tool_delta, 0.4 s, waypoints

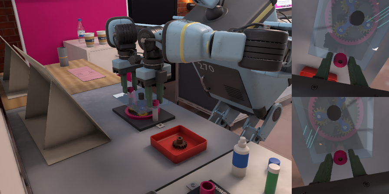R -75 332 895, 0 100 0, -77 0 -64, 34. L 16 331 759, 0 100 0, 77 0 64, 34. Base. Camera 413, -2 38 92, 100 4 0

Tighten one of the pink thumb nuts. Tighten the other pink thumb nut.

R499500501500500395500 L500500500500500395500 B500500500
